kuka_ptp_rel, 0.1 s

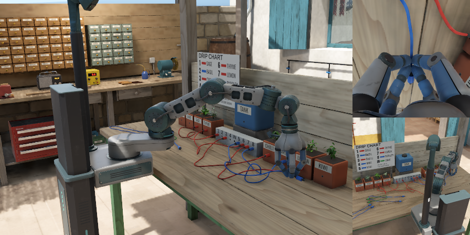R joints 29 20 55 50 6 70 -16, 546 -500 914, 2 -8 -100, 78 -62 6, 7, tips 0 -13 159, 13 0 159, 0 13 159, -13 0 159. Torso joints 588. Base. Camera -435 -1427 1466, 45 86 -24, 88 -48 -3

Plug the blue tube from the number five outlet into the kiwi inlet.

PTP_REL {A1 -1.26, A2 0.97, A3 -3.14, A4 4.66, A5 1.32, A6 -4.64, A7 -8.16}
GRIP(0.0)
